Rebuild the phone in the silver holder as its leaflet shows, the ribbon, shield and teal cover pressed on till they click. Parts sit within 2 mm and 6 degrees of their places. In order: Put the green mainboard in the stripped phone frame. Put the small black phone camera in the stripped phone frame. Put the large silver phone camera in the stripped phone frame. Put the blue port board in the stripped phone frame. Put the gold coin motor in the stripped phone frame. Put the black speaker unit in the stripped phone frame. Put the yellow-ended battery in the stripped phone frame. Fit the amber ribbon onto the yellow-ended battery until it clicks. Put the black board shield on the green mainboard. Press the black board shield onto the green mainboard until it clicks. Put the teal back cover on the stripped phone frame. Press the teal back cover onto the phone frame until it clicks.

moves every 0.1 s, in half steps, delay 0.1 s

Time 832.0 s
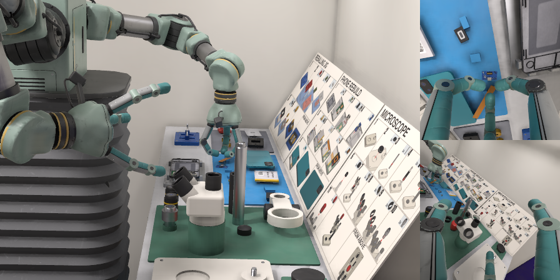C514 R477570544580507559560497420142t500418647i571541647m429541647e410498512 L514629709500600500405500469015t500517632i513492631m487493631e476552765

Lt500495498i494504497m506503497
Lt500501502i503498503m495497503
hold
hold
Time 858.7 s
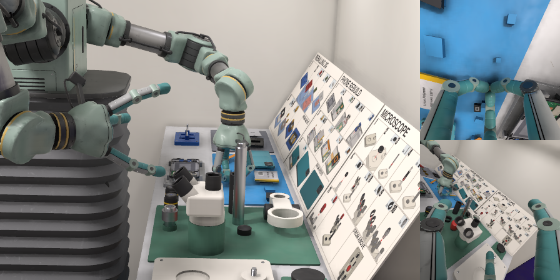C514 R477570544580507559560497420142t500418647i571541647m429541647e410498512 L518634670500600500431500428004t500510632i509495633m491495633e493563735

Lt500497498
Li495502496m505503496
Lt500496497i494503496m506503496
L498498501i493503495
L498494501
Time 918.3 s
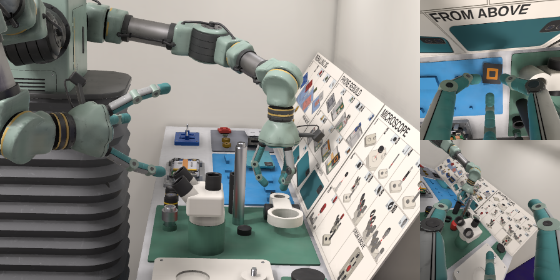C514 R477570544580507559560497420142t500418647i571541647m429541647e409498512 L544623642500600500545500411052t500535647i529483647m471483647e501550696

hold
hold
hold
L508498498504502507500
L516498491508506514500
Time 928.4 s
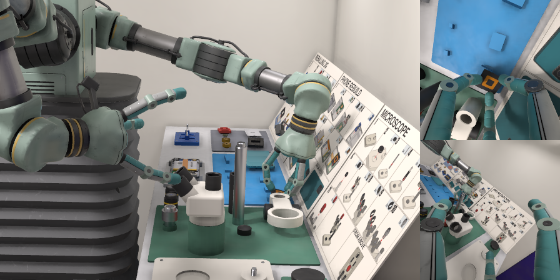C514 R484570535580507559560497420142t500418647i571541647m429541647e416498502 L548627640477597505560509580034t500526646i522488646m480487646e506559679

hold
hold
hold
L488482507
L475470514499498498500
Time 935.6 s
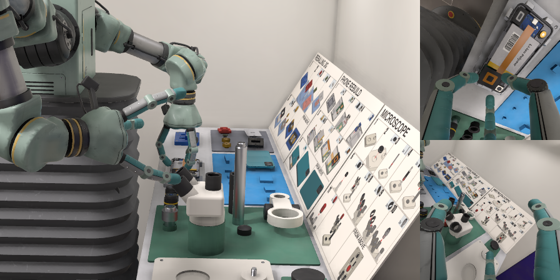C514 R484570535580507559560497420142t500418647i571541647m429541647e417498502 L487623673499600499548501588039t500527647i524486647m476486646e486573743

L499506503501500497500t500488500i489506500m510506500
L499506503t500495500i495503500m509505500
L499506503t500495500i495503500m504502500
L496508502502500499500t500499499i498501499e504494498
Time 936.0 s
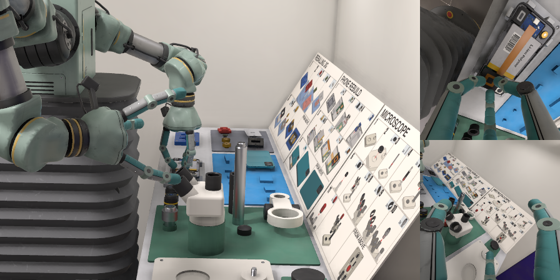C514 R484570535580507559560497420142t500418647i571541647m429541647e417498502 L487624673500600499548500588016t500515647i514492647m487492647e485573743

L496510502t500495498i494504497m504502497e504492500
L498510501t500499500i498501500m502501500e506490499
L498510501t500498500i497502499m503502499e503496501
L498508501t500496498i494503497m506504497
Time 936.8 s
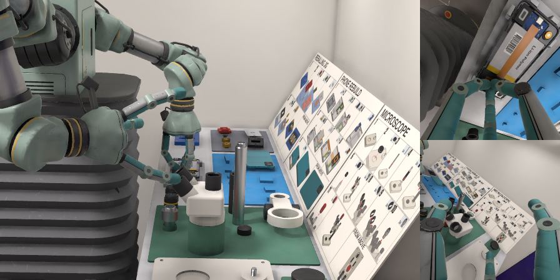C514 R484570535580507559560497420142t500418647i571541647m429541647e417498502 L487627673501600500548499588001t500509644i507496644m492496644e486572743

Lt500507503i505497502m496497502
Li505497503m495497503
Lt500508504i506497503m495496503
Li506496503m494495503
L498508501t500509505i507496504m494495504
L498500501t500510505m493495504
L498490501t500515505i511493504m489492504
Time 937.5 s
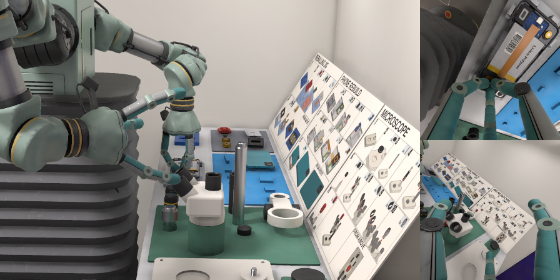C514 R484570535580507559560497420142t500418647i571541647m429541647e417498502 L487626673501600500548499588005t500510646i510495646m491495646e486572743

L499480503t500525503i520488502m480487502
L497472504t500532500i527484500m473484500
L497464504t500523497i517490498m483490498
L496464502t500505498i506497499m494497499
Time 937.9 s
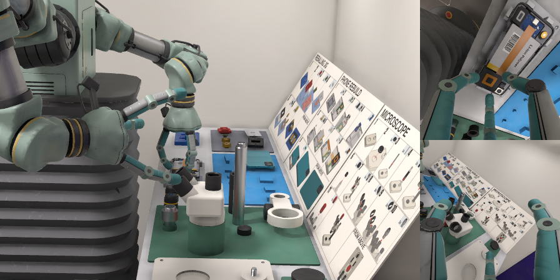C514 R484570535580507559560497420142t500418647i571541647m429541647e417498502 L487623673500600500548500588063t500542648i533481647m467480647e487570743

L498472501t500495499i498501499m502502499
Lt500493500
Lt500496500
Lt500498500
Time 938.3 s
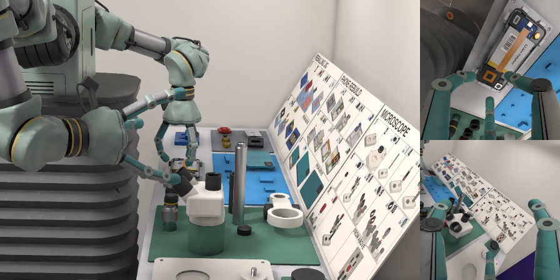C514 R484570535580507559560497420142t500418647i571541647m429541647e417498502 L487620673500600500548500588057t500536647i532482646m469482646e488568743

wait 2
L509498509500510500500t500509500i507496500m493496500
L520498516500522500500t500517500i514492500m485492500
L530498525500534500500t500521500i519489500m481489500
L533498527500544500500i514492500m486492500
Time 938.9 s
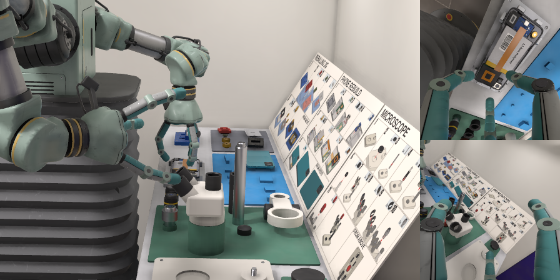C514 R484570535580507559560497420142t500418647i571541647m429541647e417498502 L489620674500600500554500584078t500548647i540477647m460477647e488566745

L536498528500548500500
L535498526500550500500
L535498526499550498500
L533498527499552498500
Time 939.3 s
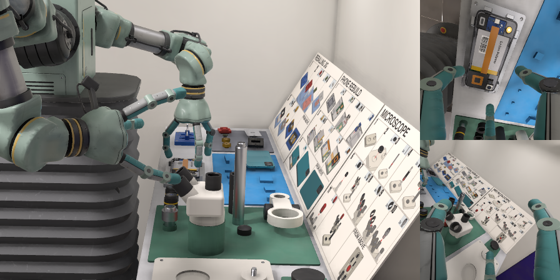C514 R484570535580507559560497420142t500418647i571541647m429541647e417498502 L495620679500600501574500567101t500559647i551471647m449471647e486561748

L535496526500552500500
L535498526500552500500
L535498526500550500500
L535498526500550500500
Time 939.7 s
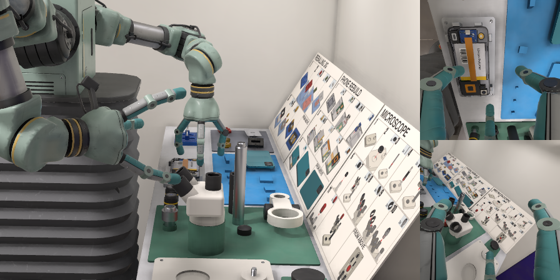C514 R484570535580507559560497420142t500418647i571541647m429541647e417498502 L500620683500600500590500544101t500559647i551471647m449471647e485557751

L533498527500550500500
L533498527499552498500
L533498527499552498500
L533496527500552500500
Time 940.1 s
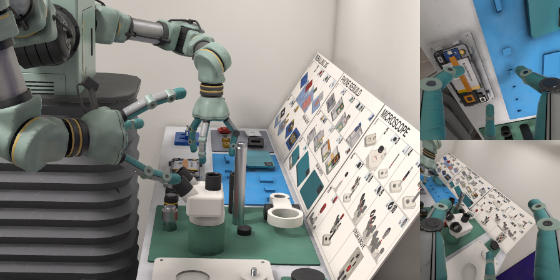C514 R484570535580507559560497420142t500418647i571541647m429541647e417498502 L506620687500600500599500517101t500559647i551471647m449471647e484553753

L535496526500550500500
L535498526500550500500
L535498526500552500500
L535498526499552498500
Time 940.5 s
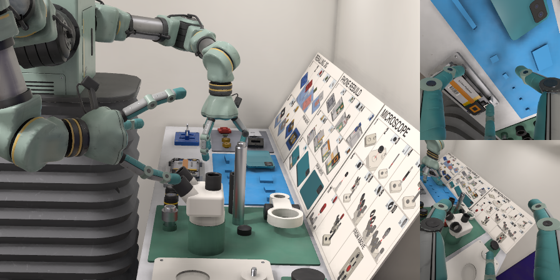C514 R484570535580507559560497420142t500418647i571541647m429541647e417498502 L513620691500600500599500485101t500559647i551471647m449471647e484550755

L535498526499552498500
L535498526499550498500
L535498526500550500500
L535498526500550500500
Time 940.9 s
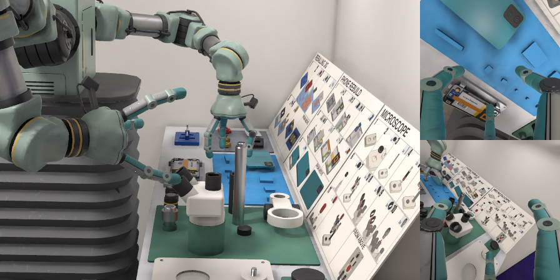C514 R484570535580507559560497420142t500418647i571541647m429541647e417498502 L518620695500600500592499461101t500559647i551471647m449471647e484547755

L533498527500552500500
L533496527500552500500
L533496527500552500500
L535498526500552500500
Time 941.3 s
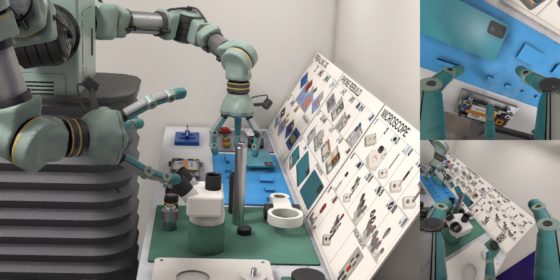C514 R484570535580507559560497420142t500418647i571541647m429541647e417498502 L523620699500600500577500437101t500559647i551471647m449471647e484545755

L535498526499552498500
L535498526499550498500
L535498526499550498500
L535500526500552500500
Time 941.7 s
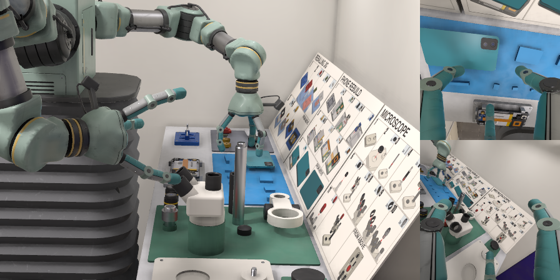C514 R484570535580507559560497420142t500418647i571541647m429541647e417498502 L529620703500600499556500417101t500559647i551471647m449471647e485543755

L535502526502552499500
L534504525500552500500
L532510526499552498500
L529516523499550498500
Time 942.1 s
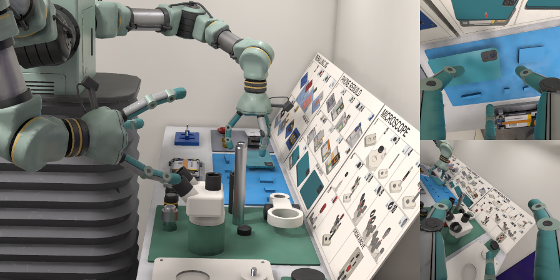C514 R484570535580507559560497420142t500418647i571541647m429541647e417498502 L535621707500600500531500405101t500559647i551471647m449471647e486542753

L522522520499542498500
L515526515500534500500
L508520510
L503510505502512499500
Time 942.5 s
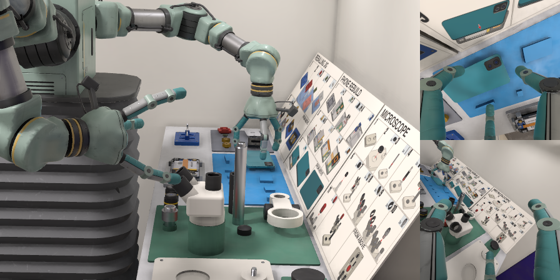C514 R484570535580507559560497420142t500418647i571541647m429541647e417498502 L539624710500600499508499400101t500559647i551471647m449471647e487543752

hold
hold
hold
L498502501
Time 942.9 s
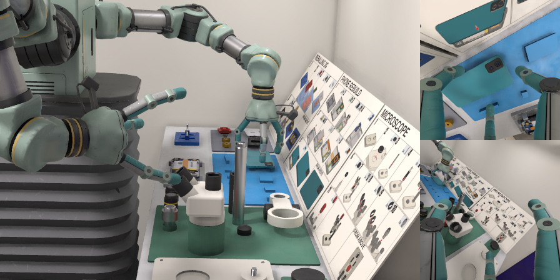C514 R484570535580507559560497420142t500418647i571541647m429541647e417498502 L539625710500600500505500400101t500559647i551471647m449471647e487543752

L499506503
L499516503
L499524503
L498526501
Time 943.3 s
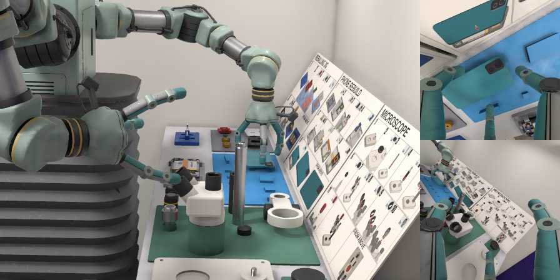C514 R484570535580507559560497420142t500418647i571541647m429541647e417498502 L539627710500600500505500400101t500559647i551471647m449471647e487544752

L498524501
L498518501
L498512501
hold
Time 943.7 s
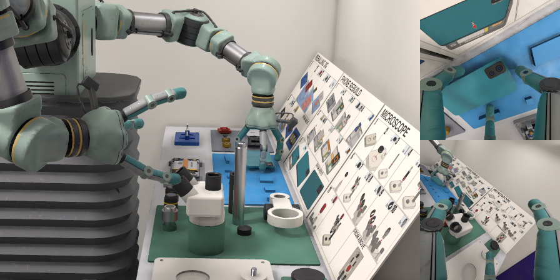C514 R484570535580507559560497420142t500418647i571541647m429541647e417498502 L539631710500600500505500400101t500559647i551471647m449471647e487547751

hold
hold
Lt500494500i496502500m503502500
Lt500493500m504502500
Lt500495500i496502500m504502500
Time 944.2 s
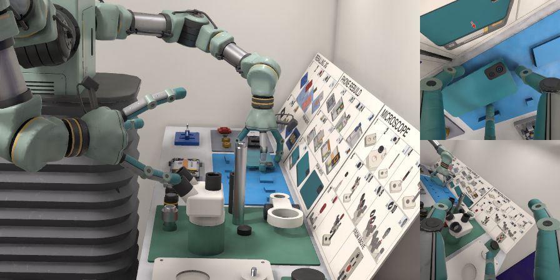C514 R484570535580507559560497420142t500418647i571541647m429541647e417498502 L539632710500600500505500400095t500554647i548472647m451472647e487547751

Li496503500m504502500
Li496503500m504502500
Li496503500m504503500
Lt500497500i496502500m504503500
Lt500496500i500499500m500499500
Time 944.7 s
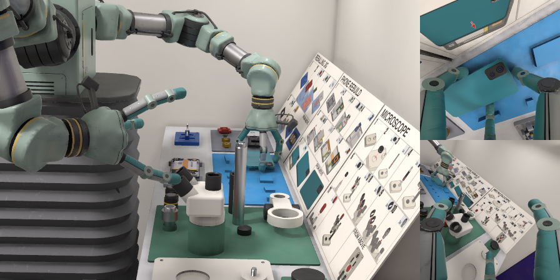C514 R484570535580507559560497420142t500418647i571541647m429541647e417498502 L539632710500600500505500400087t500552647i545475647m455475647e487547751

Lt500496500i500499500m500499500
Lt500499500i496502500m504502500
Lt500496499i490506499m510506499
Lt500494499i487508498m513508498
Lt500493499i488506499m512506499
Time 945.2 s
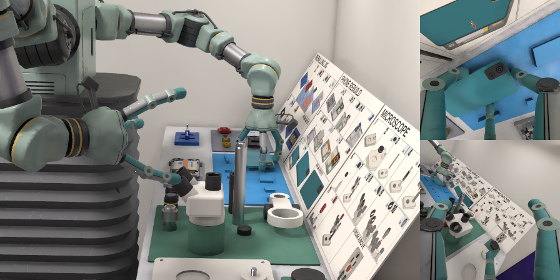C514 R484570535580507559560497420142t500418647i571541647m429541647e417498502 L539632710500600500505500400083t500550646i544477646m456476646e487547751

Li489504499
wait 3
L498494501
L498490501
L498484501
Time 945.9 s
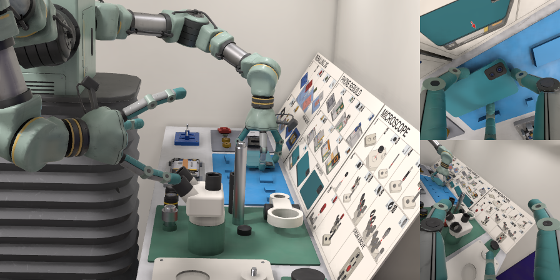C514 R484570535580507559560497420142t500418647i571541647m429541647e417498502 L539631710500600500505500400083t500549646i543476646m456476647e487547751

L496480502
L496476502
L498474501i489504499m512504499
L498478501
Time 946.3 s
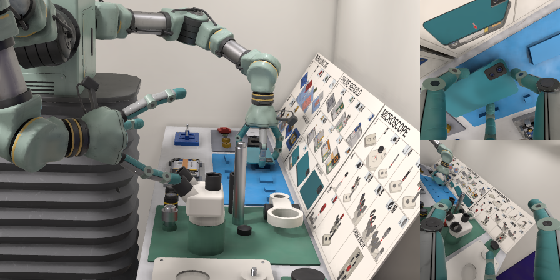C514 R484570535580507559560497420142t500418647i571541647m429541647e417498502 L539628710500600500505500400083t500549646i543476646m456476647e487545752

hold
hold
hold
hold
L489484497
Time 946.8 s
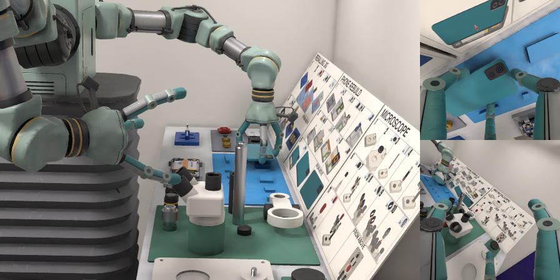C514 R484570535580507559560497420142t500418647i571541647m429541647e417498502 L539627710500600500505500400083t500549646i543476646m456476647e487544752

L477474487
L453470473
L431478458498502501500
L410486444499502503500
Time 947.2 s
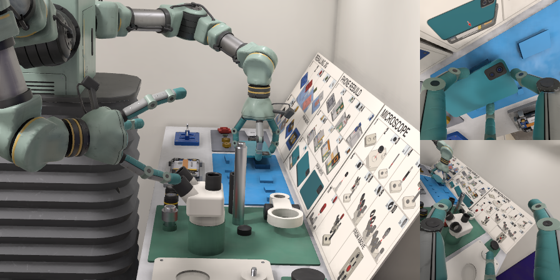C514 R484570535580507559560497420142t500418647i571541647m429541647e417498502 L534623707500600500505500400083t500549646i543476646m456476647e486542754

L396494436
L389496431501502502500i488503499m512504499
L384498429
L384498429499502503500
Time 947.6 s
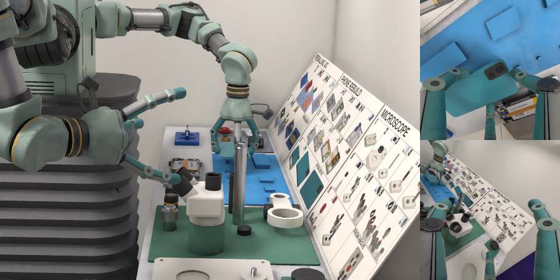C514 R484570535580507559560497420142t500418647i571541647m429541647e417498502 L517623696500600500504500400083t500549646i543475646m456476647e485542754

L384498429499502503500
L391498435
L400498439499502503500
L415500449
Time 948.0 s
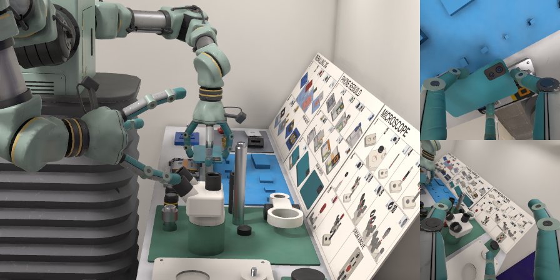C514 R484570535580507559560497420142t500418647i571541647m429541647e417498502 L500623684499600500503500400083t500549646i543475646m456475647e488545751

L428504457
L450512471
L464518481t500495500i488504499m513503499
L481514490501500502500
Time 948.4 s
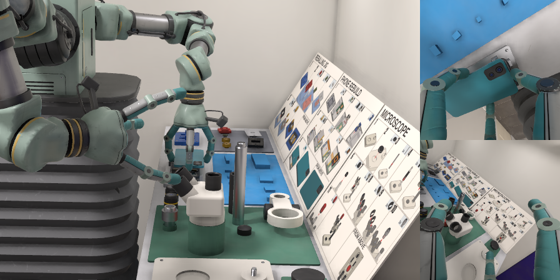C514 R484570535580507559560497420142t500418647i571541647m429541647e417498502 L490625678498600500502500400083t500548646i543475647m456475647e491548746

L489508497
hold
hold
hold
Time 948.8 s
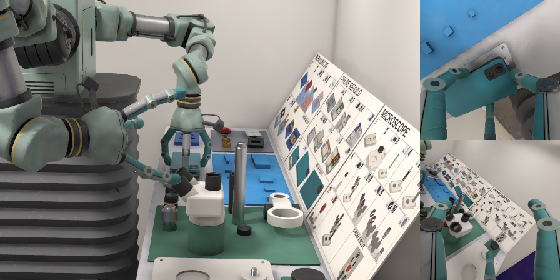C514 R484570535580507559560497420142t500418647i571541647m429541647e417498502 L490626678497600501502501400083t500548647i544475647m456475647e492549745

L498504501499500498500
L496510500500498496500
L496514500
L496512502
hold
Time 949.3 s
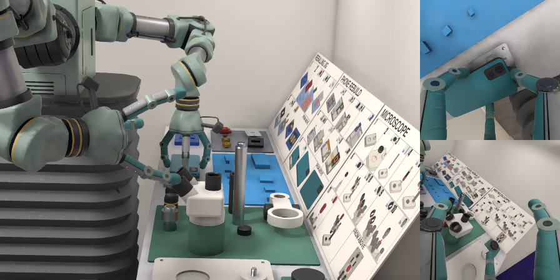C514 R484570535580507559560497420142t500418647i571541647m429541647e417498502 L489628677499600501503501400083t500548647i544475647m456475647e492551745

L498504501499500498500
hold
hold
hold
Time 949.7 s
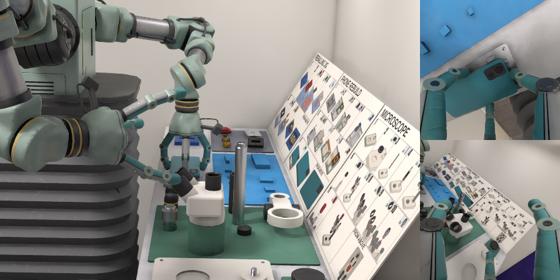C514 R484570535580507559560497420142t500418647i571541647m429541647e417498502 L489628677500600500503500400083t500548647i544475647m456475647e491552745

Lt500496500i487503499
L497498504500502500500t500497500i491502499m509503499
Lt500499500i497501500m503501500
Lt500501500i501500500m499500500
Lt500502500i502499500m498499500
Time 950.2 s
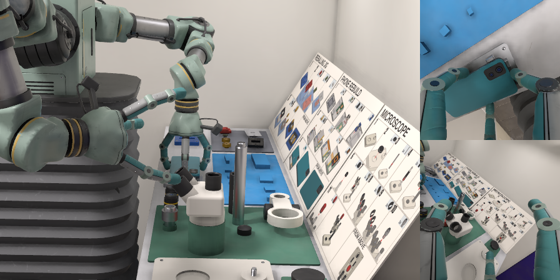C514 R484570535580507559560497420142t500418647i571541647m429541647e417498502 L489628678499600500502500400087t500550647i546474647m454474647e491551745

Lt500503500i503498500m497498500
Lt500504500i503498500m497497500
Lt500505500i503498500m497498500
Lm499499500
Li501499500
L498494501
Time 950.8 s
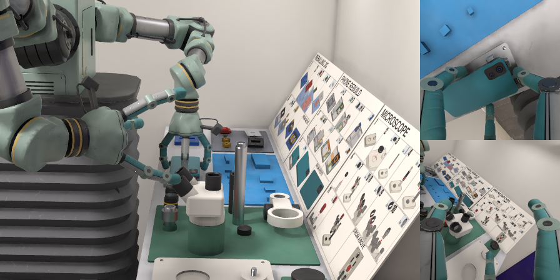C514 R484570535580507559560497420142t500418647i571541647m429541647e417498502 L489628678499600500502500400095t500555647i548472647m452472647e491551745

L498488501
L498480501
L498476501e505476497
L498474501e504480498
